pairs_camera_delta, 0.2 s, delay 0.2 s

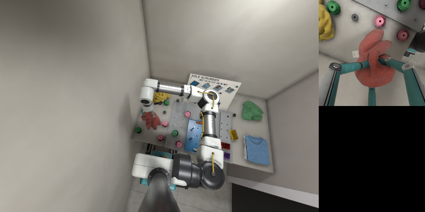R -72 62 953, 0 40 92, -34 86 -38, 6, tips 0 -5 199, 9 5 200, -10 6 200. Base. Camera 1920, 0 -40 -92

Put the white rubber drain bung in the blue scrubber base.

position x=+1 y=+13 z=-1 rotation rx=-0.1 ry=+0.0 rz=+0.0 grip=+40 thumb thumb_x=+0 thumb_y=+29 thumb_z=-14 index index_x=-38 index_y=-21 index_z=-21 middle middle_x=+37 middle_y=-22 middle_z=-21 | base forward=+0 left=+0 turn_left=+0.0
